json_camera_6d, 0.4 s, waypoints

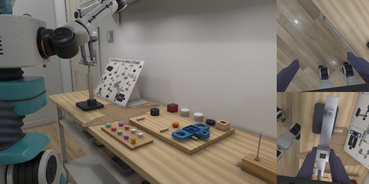R -274 -165 1117, 15 99 7, 80 -16 58, 31. L -631 -158 1198, 1 97 23, 100 -2 6, 128. Base. Camera 359, -1 -97 -23
{"right": {"position": [-0.274, -0.165, 1.117], "rotation": [-0.588, 0.029, 0.809, 0.796, -0.160, 0.584], "gripper": 0.031}, "left": {"position": [-0.631, -0.158, 1.198], "rotation": [-0.059, -0.226, 0.972, 0.998, -0.024, 0.055], "gripper": 0.128}, "base": [0.000, 0.000, 0.000]}

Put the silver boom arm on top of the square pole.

{"right": {"position": [-0.277, -0.147, 1.119], "rotation": [-0.588, 0.027, 0.809, 0.797, -0.155, 0.584], "gripper": 0.000}, "left": {"position": [-0.631, -0.158, 1.198], "rotation": [-0.059, -0.227, 0.972, 0.998, -0.024, 0.055], "gripper": 0.128}, "base": [0.000, 0.000, 0.000]}
